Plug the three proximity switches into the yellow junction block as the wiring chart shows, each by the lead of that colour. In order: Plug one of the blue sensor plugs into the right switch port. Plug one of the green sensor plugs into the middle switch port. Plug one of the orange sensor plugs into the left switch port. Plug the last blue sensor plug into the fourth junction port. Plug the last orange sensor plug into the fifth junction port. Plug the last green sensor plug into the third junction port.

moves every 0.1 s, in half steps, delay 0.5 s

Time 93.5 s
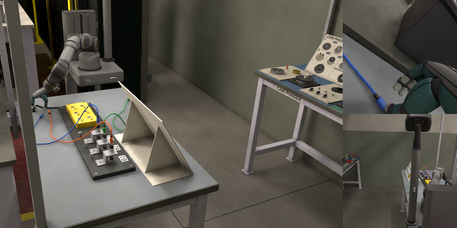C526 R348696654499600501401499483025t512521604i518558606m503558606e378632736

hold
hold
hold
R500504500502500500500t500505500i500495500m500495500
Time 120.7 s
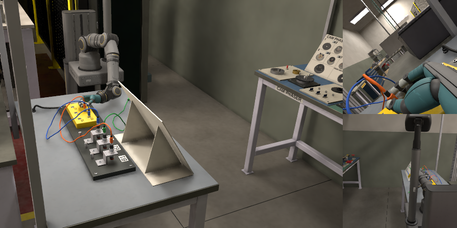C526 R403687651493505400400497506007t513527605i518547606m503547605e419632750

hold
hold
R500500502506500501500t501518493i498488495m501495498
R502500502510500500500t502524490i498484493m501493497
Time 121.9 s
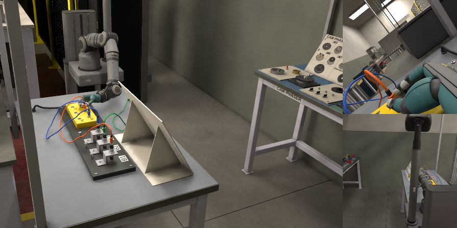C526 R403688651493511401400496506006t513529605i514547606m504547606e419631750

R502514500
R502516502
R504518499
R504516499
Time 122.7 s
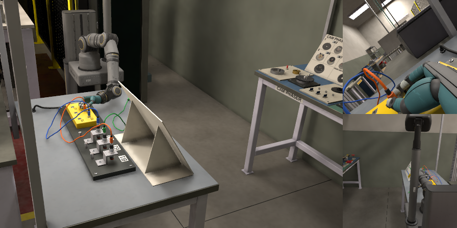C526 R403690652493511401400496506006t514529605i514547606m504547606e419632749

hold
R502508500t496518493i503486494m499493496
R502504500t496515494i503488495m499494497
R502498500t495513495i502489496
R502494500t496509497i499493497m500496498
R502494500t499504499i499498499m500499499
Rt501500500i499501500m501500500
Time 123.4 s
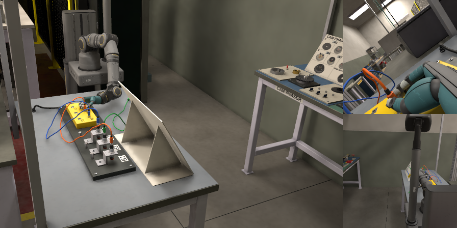C526 R404690652493511401400496507006t514529605i514547606m505547606e419633749

R500496500t501499500i499501500m501501500
Rt501498500i500502500m501501500
Rt501498500i500502500m500502500
Rt500495500i500507500m500506500
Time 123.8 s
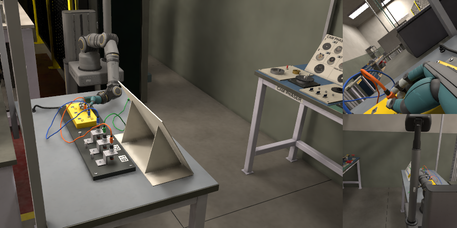C526 R404690652493512401400496506007t513528605i518547606m503548606e419632749

Rt499494499i500509499m500508499
Ri500507499
R498500500t499498500
R498500502m499501500
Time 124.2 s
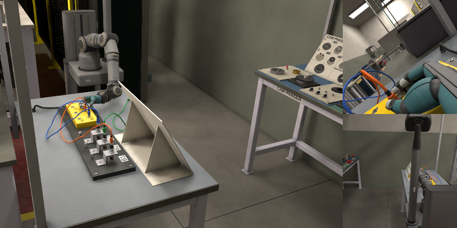C526 R404690652493512401400496506011t514526605i517549606m504550606e419631750

R500498508
R502496518
R510490526504502499500
R522484534508504498500
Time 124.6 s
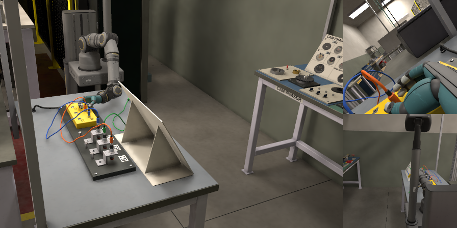C526 R404690652493512401400496506023t513521604i517557605m504557605e419631750

R545484535521508495500
R567492536533512493500
R586502536545514492500
R596512536551516491500
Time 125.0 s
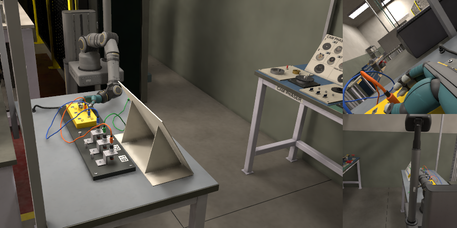C526 R404689653493512401400496506025t513521605i517558605m503558605e419630750

R601514539555516490500
R600514543557514487500
R593512551559512487500
R582512558559508487500
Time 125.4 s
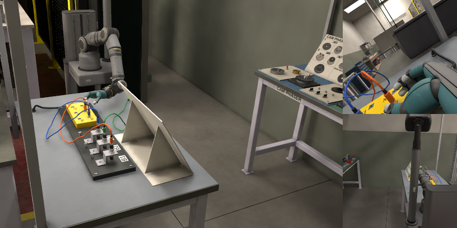C526 R411688659490523403401497510025t513521605i517558605m503558605e420624754

R570510568559506487500
R560506577557504487500
R549498590557502487500
R541490600559500487500
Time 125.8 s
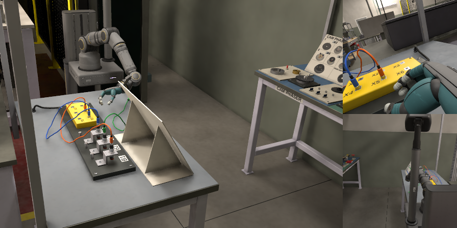C526 R428690668483553417402498519025t513521605i517558605m503558605e421626754

R533484612559498487500
R526482617557494487500
R514484612553492488500e479446515
R505490597547490490500
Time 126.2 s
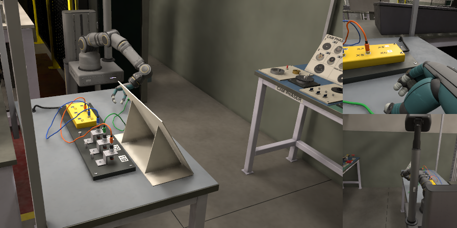C526 R442693681485580442403498523025t513521605i517558605m503558605e422629753

R498498572537490492500
R495508550529492494500
R494512528518494496500
R497514515512496497500
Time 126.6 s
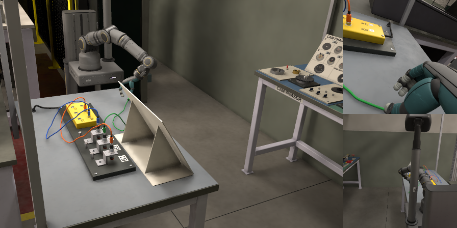C526 R449691701492596473402498521025t513521605i517558605m503558605e420623754

hold
R498506500502500500500
hold
hold
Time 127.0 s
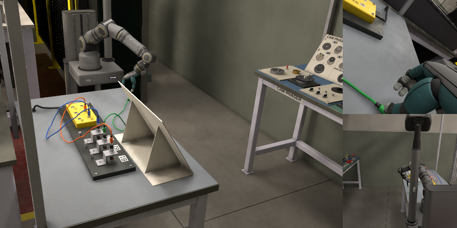C526 R450690716498600497401499514025t513521605i517558605m503558605e416616756

hold
hold
hold
hold
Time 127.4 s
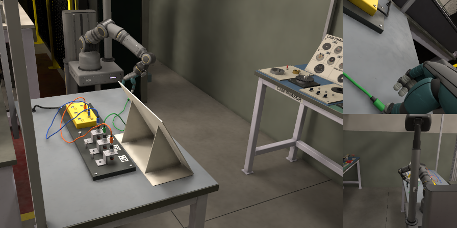C526 R450692719500600502401499512025t513521605i517558605m503558605e416616756

R496498499
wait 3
R500520500
R502540500
R500554500
R500550498
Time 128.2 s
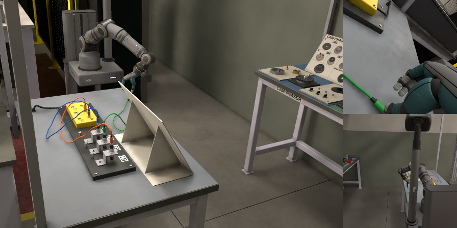C526 R450692718500600501401499512025t513521605i517558605m503558605e415616756

R498540498
R498530498
R498520498
R500514500
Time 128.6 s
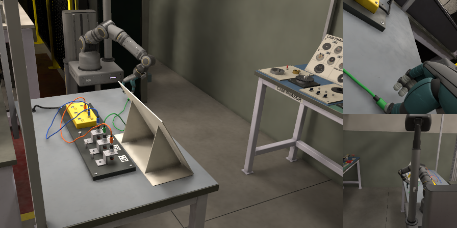C526 R450697718499600502401499512025t513521605i517558605m503558605e416617755

hold
hold
hold
Rt500503500i500499500m500497500
